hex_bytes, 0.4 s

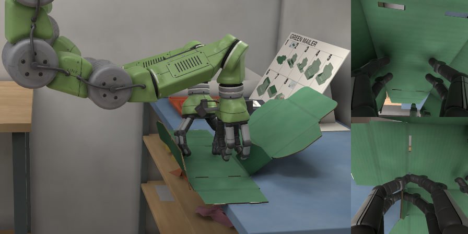R 166 472 1365, 10 99 1, -25 2 97, 0, tips 18 -3 145, 18 6 146, -18 -7 139, -18 -19 143. L 95 507 1490, 9 94 -32, 96 0 28, 74, tips 18 44 147, 18 -46 146, -18 -43 146, -18 42 146. Base. Camera 531, 1 27 96, 100 -5 0

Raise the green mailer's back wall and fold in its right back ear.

8598DE89C871745A15FFF80080080080080080080080080080080080080080080080080080087D80080080080081E7FF800800800800800800800800800
